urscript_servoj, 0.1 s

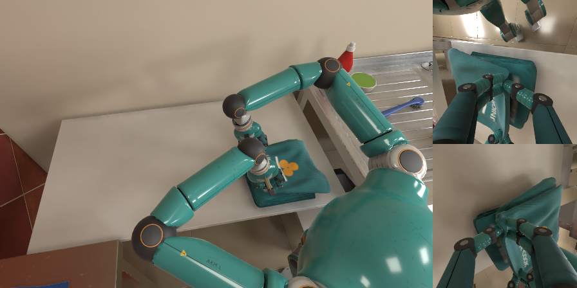R joints 134 49 -94 93 119 -101 -156, 453 -110 111, -28 -28 -92, -65 -65 40, 2, tips 0 -11 144, 12 8 146, -12 8 146. L joints 119 52 -68 123 111 -72 -27, 331 -29 112, -22 -33 -92, 50 77 -40, 0, tips 0 6 143, 12 -8 146, -12 -9 146. Torso joints 357. Base. Camera 191 372 842, 42 -43 -80, -72 -70 0
servoj([2.3462, 0.8508, -1.6371, 1.6223, 2.0824, -1.7676, -2.7188]) # right
rq_move(251) # right
set_thumb([0.000, -0.011, 0.144]) # right
set_index([0.012, 0.008, 0.146]) # right
set_middle([-0.012, 0.008, 0.146]) # right
servoj([2.0720, 0.9130, -1.1867, 2.1428, 1.9454, -1.2611, -0.4635]) # left
rq_move(255) # left
set_thumb([0.000, 0.006, 0.143]) # left
set_index([0.012, -0.008, 0.146]) # left
set_middle([-0.012, -0.009, 0.146]) # left
set_torso([0.357])
set_base([0.000, 0.000, 0.0000])

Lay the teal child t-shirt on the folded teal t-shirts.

servoj([2.3484, 0.7844, -1.6688, 1.5458, 2.0924, -1.7797, -2.7390]) # right
rq_move(255) # right
set_thumb([0.000, -0.001, 0.140]) # right
set_index([0.012, 0.000, 0.142]) # right
set_middle([-0.012, 0.001, 0.143]) # right
servoj([2.0269, 0.9535, -1.1803, 2.1459, 1.9454, -1.2478, -0.5178]) # left
set_thumb([0.000, -0.002, 0.139]) # left
set_index([0.012, -0.001, 0.143]) # left
set_middle([-0.012, -0.002, 0.143]) # left
set_torso([0.355])
